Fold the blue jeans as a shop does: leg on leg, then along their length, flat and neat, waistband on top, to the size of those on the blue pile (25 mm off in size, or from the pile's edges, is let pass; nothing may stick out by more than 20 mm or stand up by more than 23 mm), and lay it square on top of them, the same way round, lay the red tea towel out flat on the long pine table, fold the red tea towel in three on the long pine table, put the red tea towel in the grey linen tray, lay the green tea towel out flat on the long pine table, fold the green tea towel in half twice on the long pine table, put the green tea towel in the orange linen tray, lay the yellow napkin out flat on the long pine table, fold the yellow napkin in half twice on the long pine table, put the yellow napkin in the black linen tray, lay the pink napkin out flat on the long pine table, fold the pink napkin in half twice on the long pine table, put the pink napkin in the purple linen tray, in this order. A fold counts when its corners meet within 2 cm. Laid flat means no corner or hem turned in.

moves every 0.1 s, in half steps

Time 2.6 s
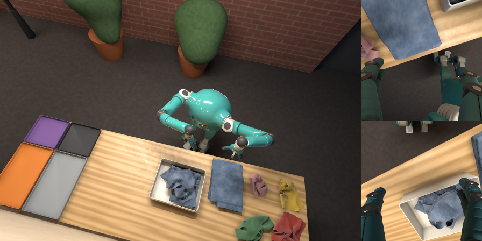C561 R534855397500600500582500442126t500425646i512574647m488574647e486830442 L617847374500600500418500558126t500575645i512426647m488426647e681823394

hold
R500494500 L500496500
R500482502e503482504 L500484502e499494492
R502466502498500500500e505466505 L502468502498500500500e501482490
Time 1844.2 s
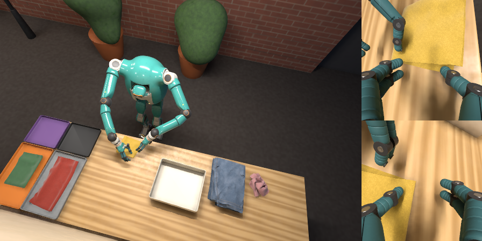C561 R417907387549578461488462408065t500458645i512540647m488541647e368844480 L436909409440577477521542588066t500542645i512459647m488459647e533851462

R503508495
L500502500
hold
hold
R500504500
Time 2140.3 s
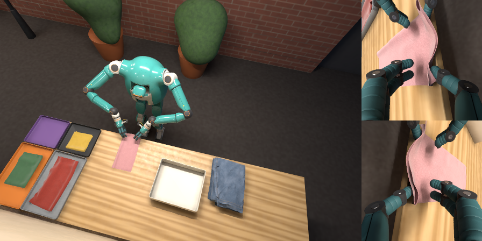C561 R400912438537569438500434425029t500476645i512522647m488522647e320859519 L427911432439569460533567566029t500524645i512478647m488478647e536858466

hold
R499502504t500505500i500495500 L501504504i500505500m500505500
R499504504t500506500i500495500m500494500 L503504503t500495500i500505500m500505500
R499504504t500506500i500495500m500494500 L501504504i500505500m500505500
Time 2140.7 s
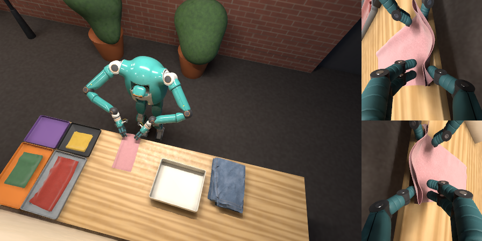C561 R400912439537569438500434425016t500483646i512516647m488515647e319860520 L428912432439569460533567566017t500517645i512484647m488484647e536859467

R501502504t500506500i500495500m500494500 L501504504t500496500i500505500m500505500
R501502504t500506500i500494500m500494500 L501504504t500495500i500505500m500505500
R501502504t500506500i500494500m500494500 L501502504i500505500m500505500
R500502502t500506500i500494500m500494500 L501502504t500496500i500505500m500505500
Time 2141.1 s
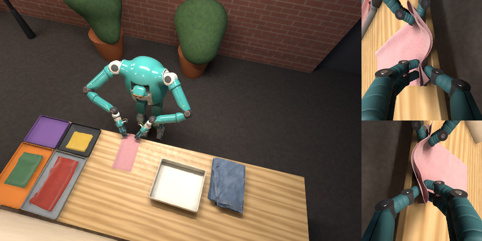C561 R400913440537569438500434425002t500490646i512510647m488508647e319860520 L428913433439569461533567566006t500512645i512489647m488490647e536859467

R500504502t500506500i500494500m500494500 L501502504t500495500i500505500m500506500
R500504502t500506500i500494500m500494500 L501504504i500505500m500506500
R501504504t500507499i500493499m500493499 Lt500495500i500505500m500506500
Rt500504498i500495498m500495498 L500502502t500495500i500506500m500506500
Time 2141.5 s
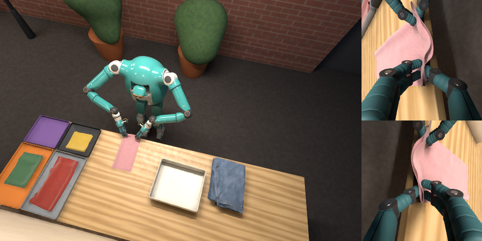C561 R400913441537569438500434425000t500491648i512507648m488507649e319861521 L428913434439569460533567566000t500510646i512493648m488494648e537860467

R500504502t500515493i500489495m500487494 L501502504t500494499i500507499m500506499
R500504502t500524487i500482491m500480490 Lt500492497i500507497m500508497
Rt500531481i500476487m500474486 Lt500481490i500515492m500516492
R500502502 Lt500472484i500522488m500523487
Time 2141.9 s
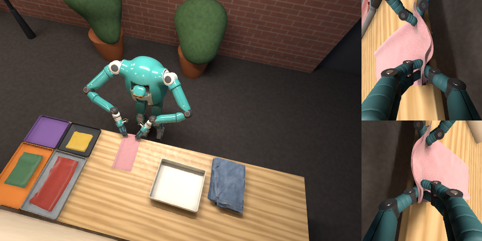C561 R400914441537569438500434425000t500492647i512506648m488507648e319861521 L428914435439569460533567566000t500509646i512495648m488495648e537860468

Lt500471482i500523487m500525486
hold
Lt500473484m500524487
R500500500
hold
R500498500
R502492500 L500492500
R502484500 L502484500502500500500
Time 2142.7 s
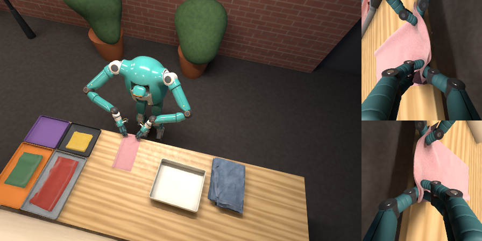C561 R401913441537569438500434425000t500493647i512505647m488506648e319861521 L428913435439569461533567566000t500507646i512497647m488496648e537860468

R502472500502500500500t500529482 L503470497
R501460498 L503460495502500500500
R503448497504500501500 L503450495503500497500
R503444497 L505442497503500497500
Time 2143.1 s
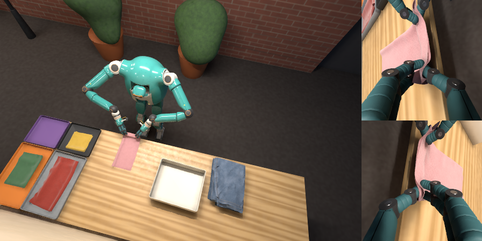C561 R401905441537570440500435424000t500493647i512505647m488506648e318856518 L429905434440570462533566568000t500507646i512497647m488496648e538854465

R502440500504500501500 L502438500504500499500
R500440502506500501500 L500438502506500499500
R500438502506500499500 L499436502505500497500
R503438503506500499500 L502438501505500497500t500474484
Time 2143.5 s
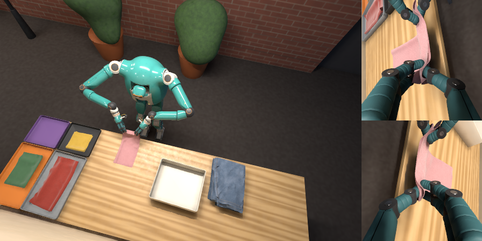C561 R401892441537573442500438422000t500493647i512505647m488506648e316847515 L429891434441572464534563570000t500507646i512497647m488496648e538844461

R501438506506500501500 L501438504505500497500
R504436507 L501438506
R504436507504498499500 L501438506504500499500
R502438508506500501500 L501438506506502499500
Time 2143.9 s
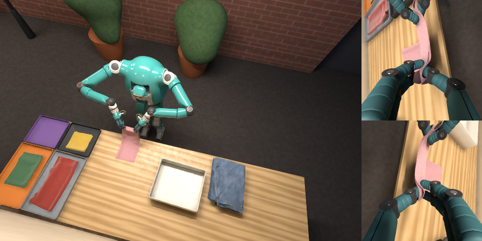C561 R402879443538575445500441420000t500493646i512505647m488506648e315838512 L430878435442574466535560572000t500507645i512497647m488496648e538835459

R502438508506500501500 L504436507505502497500
R502440510506500501500 L505438511505500497500
R500438508506500501500 L503438512505500497500
R502438508506500499500 L501438512505500497500e495452495
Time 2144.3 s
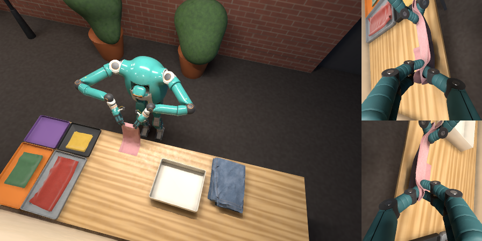C561 R402865445537577448500444417000t500493646i512505647m488506648e315829510 L430864437443577470537556574000t500507645i512497647m488496648e538826458

R502438510506500499500 L499438513505500497500
R503440514506500501500 L499440515506500499500
R506438515506500501500i500478488 L501442514506500499500
R506438515506500501500 L502442516505500497500
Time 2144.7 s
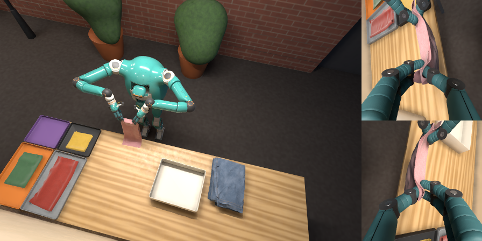C561 R403852447537579451500448415000t500493646i512505647m488506648e316821508 L431851441444579473537553576000t500506645i512497647m488496648e537817457

R506438515506500501500 L502442518505500497500
R505442513506500499500 L503444520505500497500
R506450515506500499500 L505450521
R504460518504498501500 L507460521504500499500
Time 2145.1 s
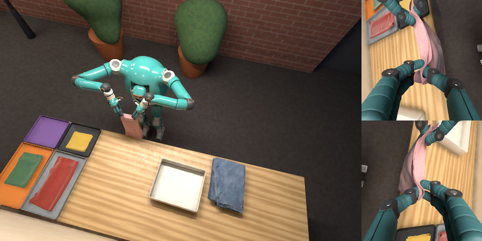C561 R404839451538581455499452412000t500493646i512505647m488506648e317813507 L431839445446581475539550578000t500506645i512497647m488496648e536809457

R504472516504498501500 L506470515506500499500
R502482510 L502480510
R501490506 L501490504
hold
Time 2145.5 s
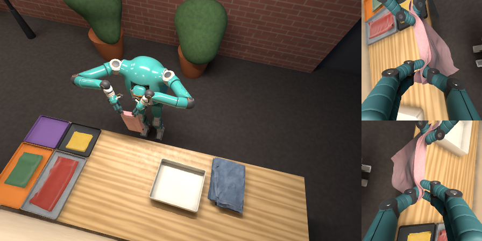C561 R405835453538582457500453412000t500493646i512505647m488506648e318810507 L432835447447582477539547579000t500506645i512497647m488496648e535807458

R500500500
hold
hold
hold
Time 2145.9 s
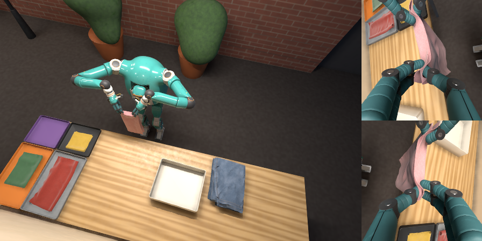C561 R405835453538582457500453412000t500493646i512505647m488506648e318810507 L432835447447582477539547579000t500506645i512497647m488496648e535807458

hold
hold
hold
hold
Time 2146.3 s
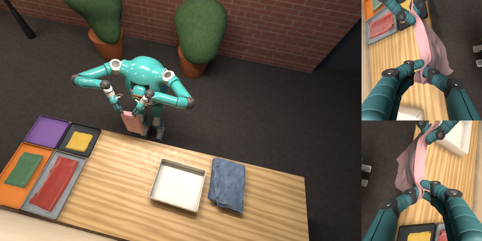C561 R405835453538582457500453412000t500493646i512505647m488506648e318810507 L432835447447582477539547579000t500506645i512497647m488496648e535807458

hold
hold
hold
hold
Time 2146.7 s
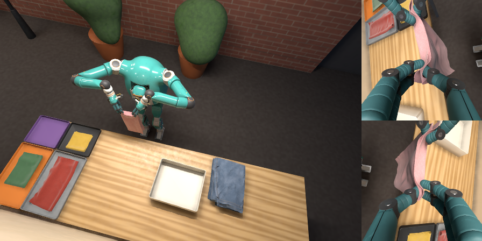C561 R405835453538582457500453412000t500493646i512505647m488506648e318810507 L432835447447582477539547579000t500506645i512497647m488496648e535807458

hold
hold
hold
hold
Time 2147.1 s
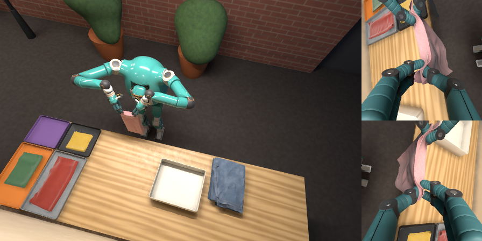C561 R405835453538582457500453412000t500493646i512505647m488506648e318810507 L432835447447582477539547579000t500506645i512497647m488496648e535807458

hold
hold
hold
hold
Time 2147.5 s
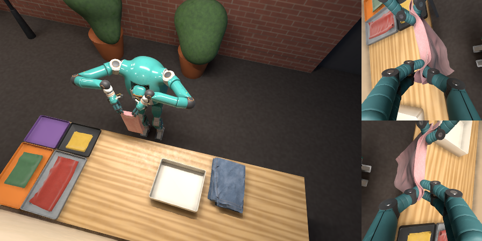C561 R405835453538582457500453412000t500493646i512505647m488506648e318810507 L432835447447582477539547579000t500506645i512497647m488496648e535807458

hold
hold
hold
hold
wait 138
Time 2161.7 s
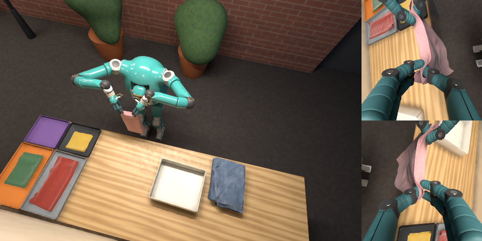C561 R405835453538582457500453412000t500493646i512505647m488506648e318810507 L432835447447582477539547579000t500506645i512497647m488496648e535807458

R500508500 L500506500
R500516500 L500514500
R498528500 L502528500498500500500
R498538500498502500500e492514508 L502538500
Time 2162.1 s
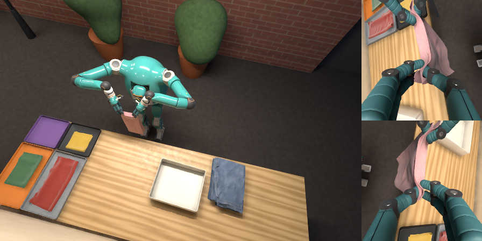C561 R405839453538582457500453412000t500493646i512505647m488506648e317812507 L432839447447581477539548579000t500506645i512497647m488496648e536808458

R498546500496502499500e490518509 L502546500498500500500
R498546500e492524508 L500546500496500501500e508520500
R498540499498500500500e495524505 L500540498496500501500e507516502
R500526498496500501500e497514505 L499526496497500503500
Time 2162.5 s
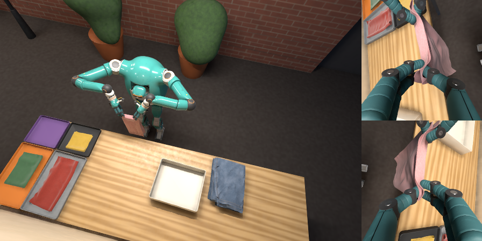C561 R404848453537581454500451413000t500493646i512505647m488506648e316817509 L432848447446580475538550577000t500506645i512497647m488496648e538813458

R497522488496500501500 L499522488499500502500
R494518477496500501500 L496516476496500501500
R492512465496500499500 L494510465
R487510456 L490510457496500501500
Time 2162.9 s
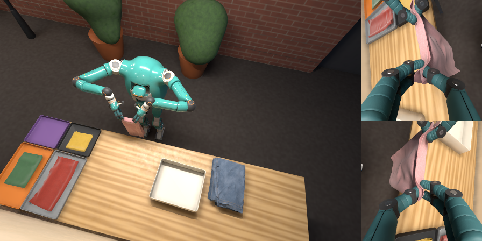C561 R403852447538579452500448414000t500493646i512505647m488506648e316820509 L431851441445579473538552576000t500506645i512497647m488496648e537816457

R486508450496500501500 L486508450497500503500
R485508446496500501500 L485508444497500503500
R486508442496500499500 L486510442496500501500
R487510444496500499500 L487510444496500501500
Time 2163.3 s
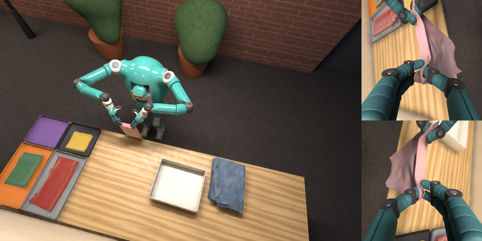C561 R400853435538578450500446416000t500493646i512505647m488506648e317822506 L428853429444578471537555575000t500506645i512497647m488496648e534819456

R486512450496500501500 L487510447497500503500
R487512454496500501500 L489510453497500503500
R488514458496500501500 L487514456496500501500
R488516460494500501500 L487516456496498501500
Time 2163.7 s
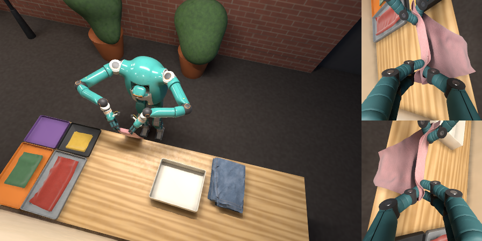C561 R397856425537577448500444417000t500493646i512505647m488506648e320825504 L425856418443576470537557574000t500506645i512497647m488496648e531822454

R488520458494500499500 L488520458496498501500
R490522457 L490522459495500503500
R490522459496502499500 L492524459
R491522461 L492522459496500501500
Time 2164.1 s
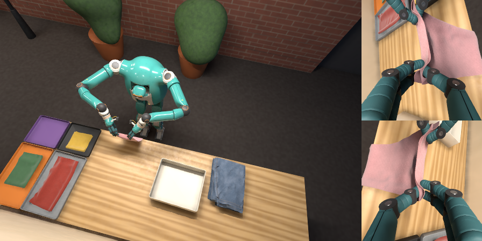C561 R395861416538575446500441419000t500493646i512505647m488506648e322828501 L423860409442575468536559572000t500506645i512497647m488496648e528825453

R489522462496500501500 L490520457494500501500
R488520460494500501500 L490520457
R490520459 L492520457497500503500
R490520459496500499500 L492518459497500503500
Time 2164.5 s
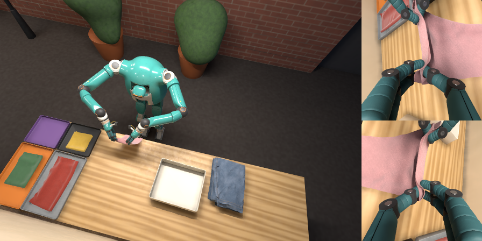C561 R393866407537574444500439421000t500493646i512505647m488506648e325831499 L421865400441573466535562570000t500506645i512497647m488496648e524828451

R492520459496500499500 L493520461496498501500
R490518459496500501500 L493520461496498501500
R490518459494500501500 L492520459495500503500
R489518462 L492520459
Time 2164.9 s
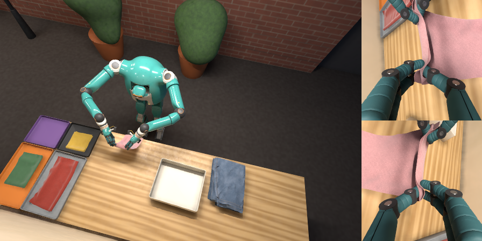C561 R391870398537572441500437423000t500493646i512505647m488506648e329834496 L419869391440571463534564569000t500506645i512497647m488496648e519831450

R489522462496500499500 L491520461496500501500
R491520461494500499500 L489518464496500501500
R492520465 L490518467496500501500
R493516469 L495516470497498503500
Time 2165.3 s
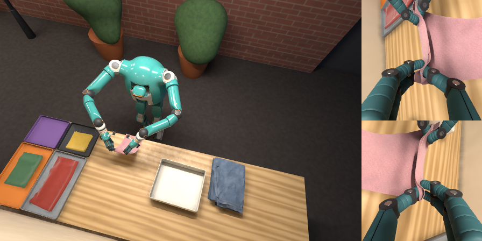C561 R389874390538570440500435424000t500493646i512505647m488506648e333837493 L417873383439570462534566567000t500506645i512497647m488496648e514834449

R496510476496502501500 L497510478
R499508486 L499506486498500500500
R499506494 L499502494
R500502498
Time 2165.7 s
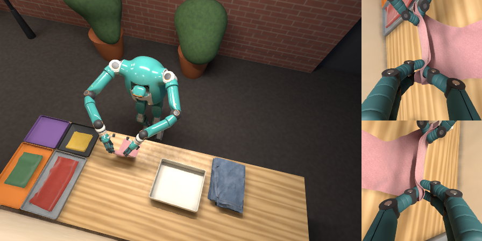C561 R389876387537569438500433425000t500493646i512505647m488506648e335838491 L417875381439569461533567567000t500506645i512497647m488496648e512835449

hold
hold
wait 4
R503500503 L503500503
R504502509 L504502509
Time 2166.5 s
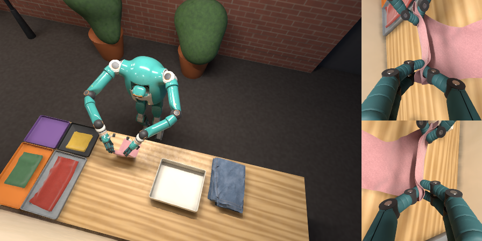C561 R389876388537569438500433425000t500493646i512505647m488506648e335838491 L417875381439569461533567567000t500506645i512497647m488496648e512835449

R504504518502500500500 L506504517
R506506525 L508506523
R509510529 L508510527502500500500
R512514532502498500500 L511514530
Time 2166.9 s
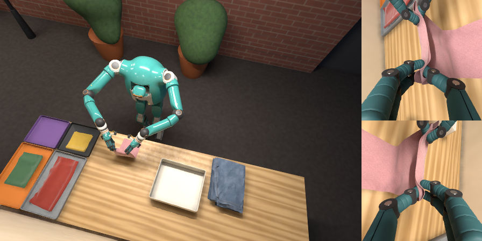C561 R391877393537570439500434425000t500493646i512505647m488506648e332839493 L419876386439569461533566567000t500506645i512497647m488496648e516836450

R514514532 L514516532
R514514532502500500500 L514516532502500500500
R514518532 L511520530
R511522530 L507520529
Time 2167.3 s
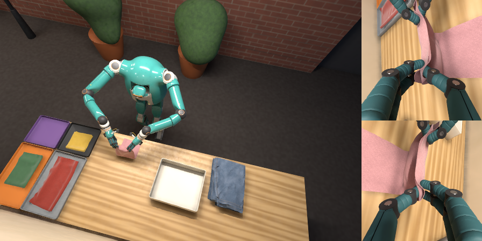C561 R394881400537570440500435424000t500493646i512505647m488506648e329840497 L421880393439570462533566568000t500506645i512497647m488496648e521837452

R510524526502500500500 L507524529501502498500
R510526524 L508524527
R510526524 L510528524502500500500
R510528524 L512530524
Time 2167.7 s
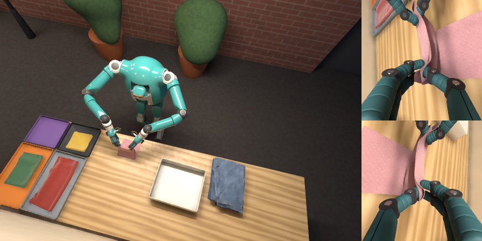C561 R396887406538571440500436424000t500493646i512505647m488506648e328843499 L423886399440571463534565568000t500506645i512497647m488496648e525840454

R510528526502500501500 L510528524502500500500
R509526529 L508526525
R509528529502500500500 L508524525502500500500
R508528527504500499500 L508526527
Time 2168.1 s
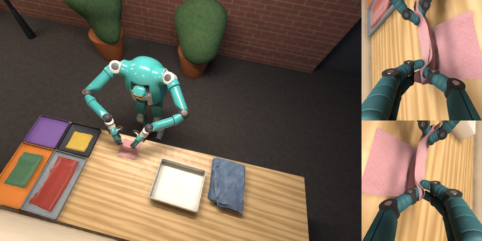C561 R398893412537572441500437423000t500493646i512505647m488506648e326847502 L425892404440571464534564569000t500506645i512497647m488496648e528843456

R508528523 L508528527502500500500
R507526521 L510530526503500497500
R508528523502500500500 L508530525
R508530523504500499500 L508528523502500500500
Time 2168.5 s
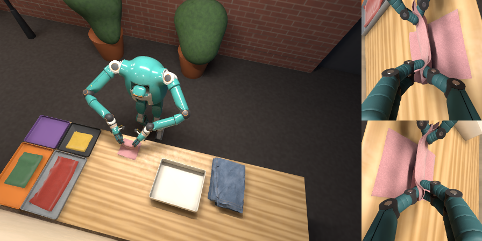C561 R399899417537573443500438421000t500493646i512505647m488506648e326850504 L427898410441573465535562570000t500506645i512497647m488496648e530846458

R507534521 L506530523502500500500
R509534520 L505528521
R506530517 L502528518
R505522513 L501524514
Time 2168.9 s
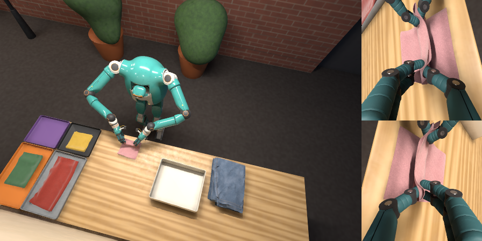C561 R400906421537573443500439421000t500493646i512505647m488506648e326854506 L428904414441573465535562570000t500506645i512497647m488496648e532850460

R502516510 L502520508
R499512506 L501514504
hold
hold
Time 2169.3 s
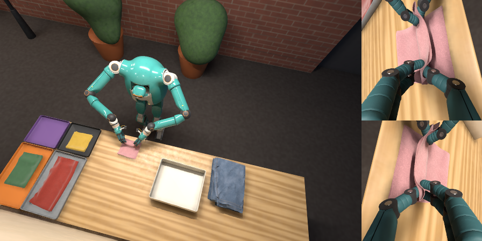C561 R401908422538573443500439421000t500493646i512505647m488506648e326856507 L428906415441573465535562570000t500506645i512497647m488496648e532852461

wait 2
R500504502 L502504501
R499508506 L503508505
R503512512 L502512510
R503514512 L502514510
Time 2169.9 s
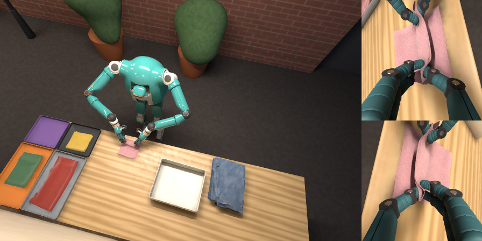C561 R401909423538573443499439421000t500493646i512505647m488506648e326857508 L429908416441573465535562570000t500506645i512497647m488496648e532853461

R503518512 L503516512
R505518511 L503516512
R504512509 L502514510
R501506506 L503510505
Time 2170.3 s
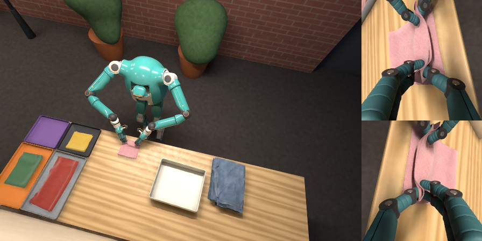C561 R402912425538573443500439421000t500493646i512505647m488506648e326859510 L429911418441573465535562570000t500506645i512497647m488496648e533855463

R501504504 L501504504
hold
L500500500
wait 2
L500504502
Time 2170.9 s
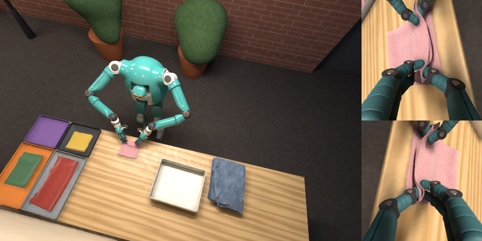C561 R402913426538573443500439421000t500493646i512505647m488506648e326859510 L429912419441573465535562570000t500506645i512497647m488496648e533855463

L501506504
L501504504
hold
hold
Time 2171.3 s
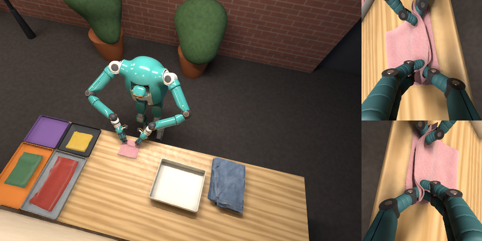C561 R402913426538573443500439421000t500493646i512505647m488506648e326859510 L429913419441573465535562570000t500506645i512497647m488496648e533856463

R500494492t500528483m500476487 L498494492i500520489m500523487
R501490485t500518489i500488493m500486492 L495488487t500484490i500511493m500513492
R502488483t500497497i500506498m500505497 L492488483t500504498i500492499m500493498
R501490487t500482499i500518499m500517498 L493492487t500519500i500481500m500480499
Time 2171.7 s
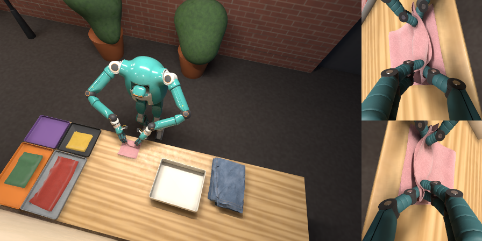C561 R402911423538573443500439421000t500493645i512506647m488507647e327858508 L429911417441573465535562570000t500507644i512495646m488495647e532854462

R501496498t500479500i500521500m500520499 L497496497t500522501i500478501m500479500
R502500508t500482501 L502498508i500482500m500482500
R504500518t500493500i500508500m500508500 L504500516t500507500i500491500m500492500
R503500522 L505500519t500501500i500497500
